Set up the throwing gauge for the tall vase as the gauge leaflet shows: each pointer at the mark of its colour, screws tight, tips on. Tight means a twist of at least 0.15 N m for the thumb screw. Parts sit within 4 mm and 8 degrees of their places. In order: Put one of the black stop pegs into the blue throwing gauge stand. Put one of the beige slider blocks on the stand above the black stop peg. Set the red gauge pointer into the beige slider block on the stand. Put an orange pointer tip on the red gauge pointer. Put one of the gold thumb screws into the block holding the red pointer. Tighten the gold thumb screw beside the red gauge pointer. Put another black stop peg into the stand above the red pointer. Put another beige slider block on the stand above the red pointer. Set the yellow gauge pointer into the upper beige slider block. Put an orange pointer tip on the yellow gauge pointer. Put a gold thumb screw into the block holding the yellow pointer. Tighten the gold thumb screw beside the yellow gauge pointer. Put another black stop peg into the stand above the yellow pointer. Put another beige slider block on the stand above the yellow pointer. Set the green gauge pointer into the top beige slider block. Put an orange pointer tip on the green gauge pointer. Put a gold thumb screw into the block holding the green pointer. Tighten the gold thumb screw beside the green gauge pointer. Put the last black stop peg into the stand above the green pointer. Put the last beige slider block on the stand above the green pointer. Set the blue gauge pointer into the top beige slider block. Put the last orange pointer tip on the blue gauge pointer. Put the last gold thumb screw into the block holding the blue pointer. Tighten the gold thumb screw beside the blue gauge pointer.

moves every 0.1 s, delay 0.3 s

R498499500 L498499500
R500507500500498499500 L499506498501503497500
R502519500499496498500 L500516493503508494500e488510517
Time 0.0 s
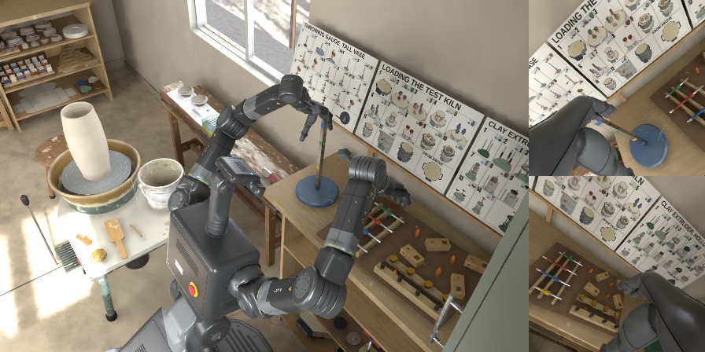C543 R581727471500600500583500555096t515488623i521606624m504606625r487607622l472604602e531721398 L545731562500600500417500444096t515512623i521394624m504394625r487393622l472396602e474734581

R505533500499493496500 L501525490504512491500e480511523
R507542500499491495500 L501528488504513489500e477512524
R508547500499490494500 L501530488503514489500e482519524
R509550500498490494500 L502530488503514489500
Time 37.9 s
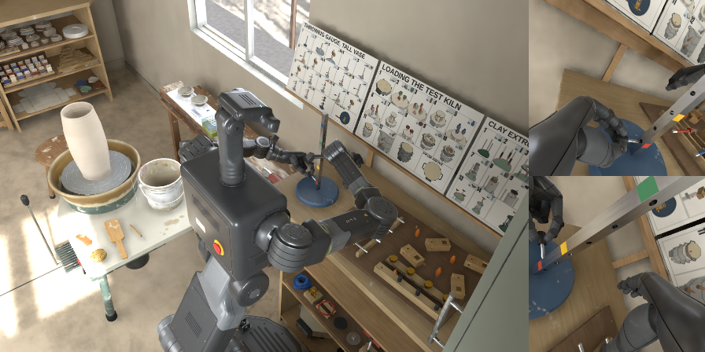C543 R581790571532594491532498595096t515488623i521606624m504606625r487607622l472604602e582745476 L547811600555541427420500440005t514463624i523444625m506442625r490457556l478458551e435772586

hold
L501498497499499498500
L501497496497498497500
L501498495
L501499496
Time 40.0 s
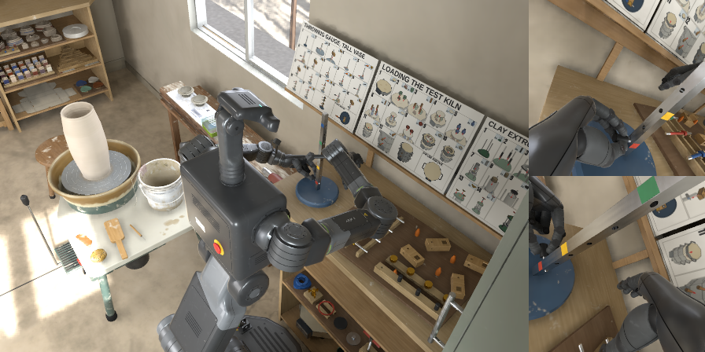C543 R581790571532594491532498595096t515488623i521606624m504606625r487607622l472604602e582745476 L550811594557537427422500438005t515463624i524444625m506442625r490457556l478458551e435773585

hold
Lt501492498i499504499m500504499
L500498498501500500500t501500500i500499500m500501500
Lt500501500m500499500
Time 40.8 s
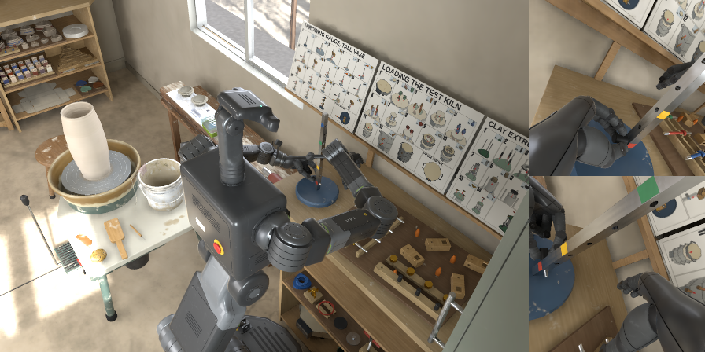C543 R581790571532594491532498595096t515488623i521606624m504606625r487607622l472604602e582745476 L552811593558538427422500438008t515465625i524443625m506441625r490457556l478458551e435773585

L496499505i500491500r500501503
L494499508m500495500r500502506l501502506
L492499511m500501500r500501504l501501503
L490499515i499499500m500501500
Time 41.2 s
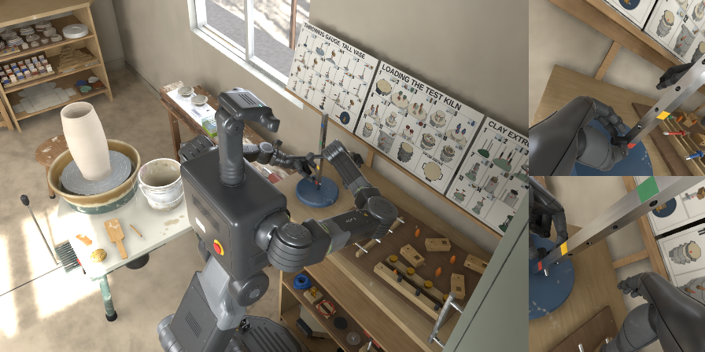C543 R581790571532594491532498595096t515488623i521606624m504606625r487607622l472604602e582745476 L551810593557537427421500438020t515470625i524437625m506434625r490458558l478459552e435773585

L488499517m500501500r500500502l500500502
L492498512r500500502
L497499504r500500502
L500498499r500500502l500500502
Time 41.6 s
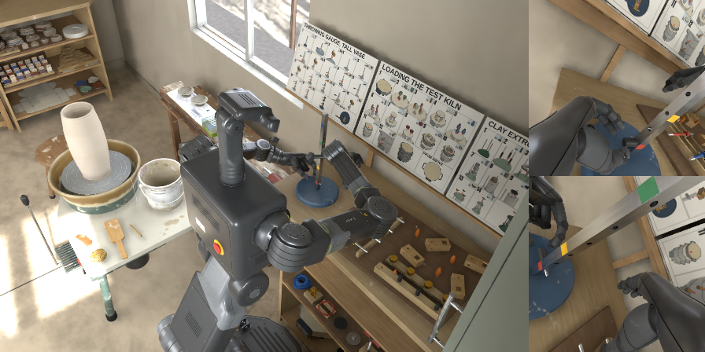C543 R581790571532594491532498595096t515488623i521606624m504606625r487607622l472604602e582745476 L549811597557537427421500438026t515473625i524433625m506433625r490459562l479460556e434773585

hold
hold
Lr500501501
hold
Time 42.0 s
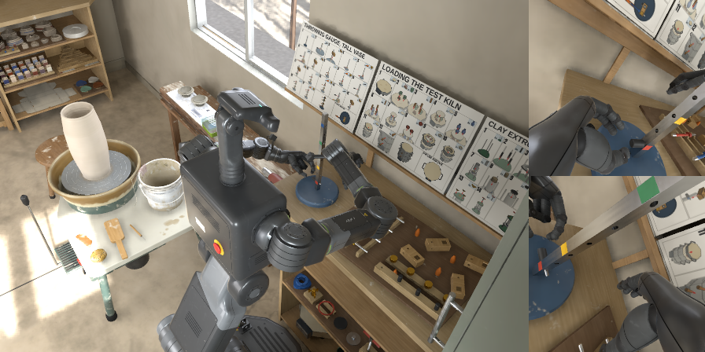C543 R581790571532594491532498595096t515488623i521606624m504606625r487607622l472604602e582745476 L547811601557537427422500438026t515473625i523432625m506433625r490459564l478461558e434773585

Lt500504501i500495502m500504498
Lt500516502i498482503m499516486
Lt500529500i496470500m499521469
Lt501532497i493470496m500517459
Lt501523497m501507467
Li496492497m501502485
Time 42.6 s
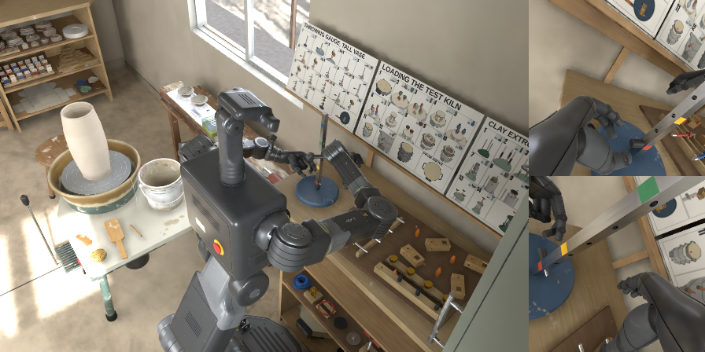C543 R581790571532594491532498595096t515488623i521606624m504606625r487607622l472604602e582745476 L547811601557537427422500438032t514479626i523425628m506440621r490460566l478460559e434773585

Lt500504499m500501494
Li499499500m500500497
hold
hold
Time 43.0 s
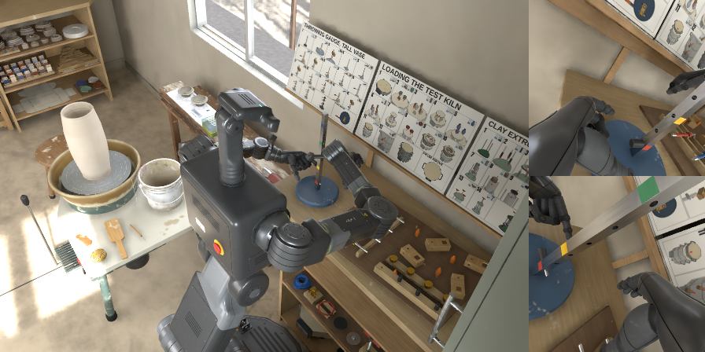C543 R581790571532594491532498595096t515488623i521606624m504606625r487607622l472604602e582745476 L547811601557537427422500438071t515512623i516395624m506457577r490460566l478460559e434773585

hold
Le501505496
Le503513490
Le504518486
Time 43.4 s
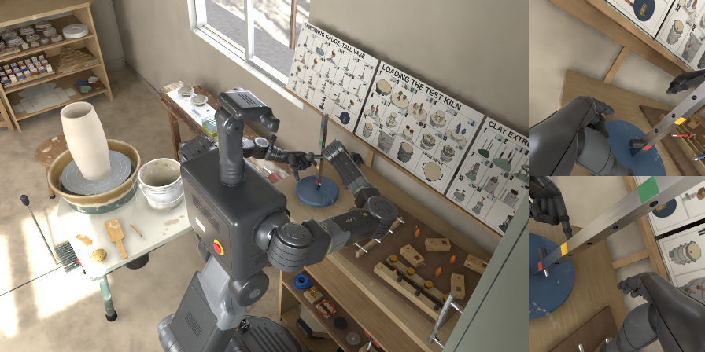C543 R581790571532594491532498595096t515488623i521606624m504606625r487607622l472604602e582745476 L547810601557537427422500438072t515512623i515394624m506457575r490460566l478460559e434773585

Le506519484
Le507519484
R500499499 Le509519483
R504500494 L495497498502500500500t500495501i500505501e503516483
